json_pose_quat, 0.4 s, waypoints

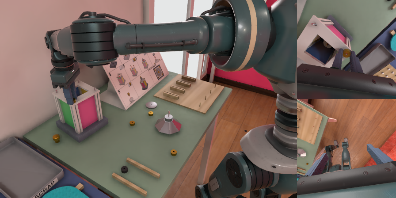R 357 -215 383, 0 0 -100, 0 -100 0, 110. L 239 660 173, 0 -1 -100, -96 27 0, 20. Base. Camera -458 493 614, 82 -12 -55, -15 -99 0
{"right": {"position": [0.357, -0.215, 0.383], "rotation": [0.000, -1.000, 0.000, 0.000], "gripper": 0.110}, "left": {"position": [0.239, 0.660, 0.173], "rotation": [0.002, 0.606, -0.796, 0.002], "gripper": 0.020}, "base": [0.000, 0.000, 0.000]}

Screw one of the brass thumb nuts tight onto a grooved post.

{"left": {"rotation": [0.002, 0.517, -0.856, 0.001], "gripper": 0.015}}
